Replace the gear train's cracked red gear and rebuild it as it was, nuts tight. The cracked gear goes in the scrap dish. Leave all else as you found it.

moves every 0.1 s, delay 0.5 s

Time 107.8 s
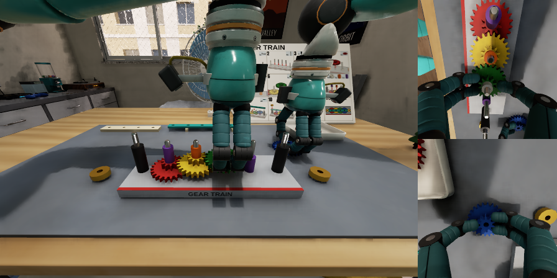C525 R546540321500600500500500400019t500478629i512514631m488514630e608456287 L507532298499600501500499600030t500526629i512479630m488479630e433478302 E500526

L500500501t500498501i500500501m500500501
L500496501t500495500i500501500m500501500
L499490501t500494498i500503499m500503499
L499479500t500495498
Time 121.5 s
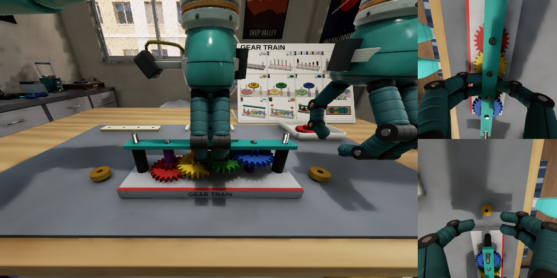C525 R548526297500600500500500400039t500471629i512528630m488528630e617447277 L501528297500600500500500600020t500522630i512485631m488485631e427476301 E500526

Lt500502500
Li500498500
Lt500499500m500499500
hold
hold
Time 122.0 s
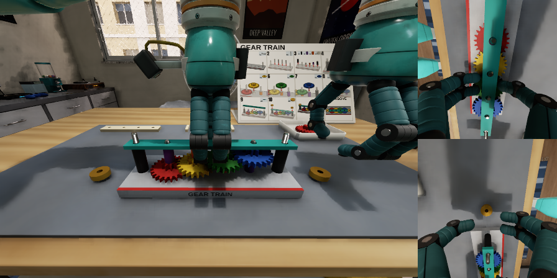C525 R548526297500600500500500400039t500471629i512528630m488528630e617447277 L501528297500600500500500600032t500527630i512478631m488478630e427476301 E500526

hold
L500499500
L500495500
L500490500
L499482500
L496475499t500502500i500498500m500498500
L488476499
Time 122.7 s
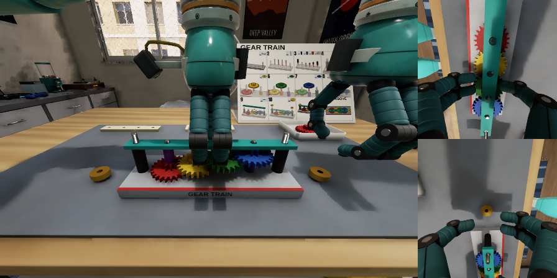C525 R548526297500600500500500400039t500471629i512528630m488528630e617447277 L501528297500600500500500600036t500527630i512474630m488474631e427476301 E500526

L478483500
R500500500 L466492503
L457500504
L453506503500501500500
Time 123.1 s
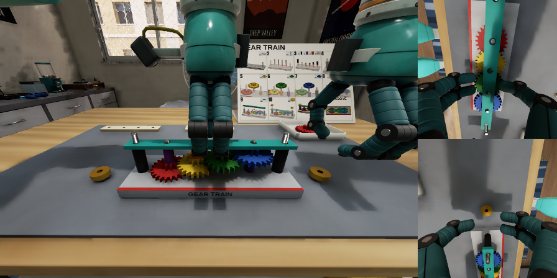C525 R548526297500600500500500400039t500471629i512528630m488528630e617447277 L501522297500600500500500600036t500527630i512474630m488474631e426472301 E500526

L453510501
L454514499
L456516498
L460515499
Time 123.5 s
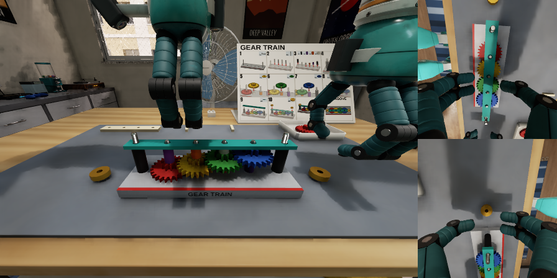C525 R548526297500600500500500400039t500471629i512528630m488528630e617447276 L487516297500600500500500600039t500529629i512472630m488472631e413470298 E500526

L467513500
L476510500
L485506499
hold
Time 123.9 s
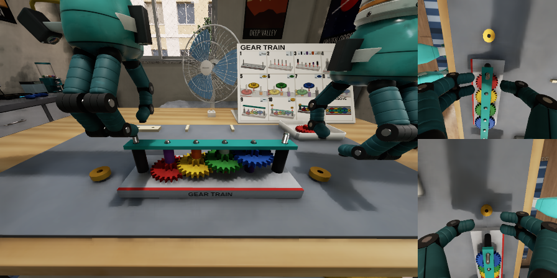C525 R548526297500600500500500400039t500471629i512528630m488528630e617447276 L469521297500600500501500600039t500529629i512472630m488472631e393471287 E500526

L499500500
hold
hold
R500504500 L500504501
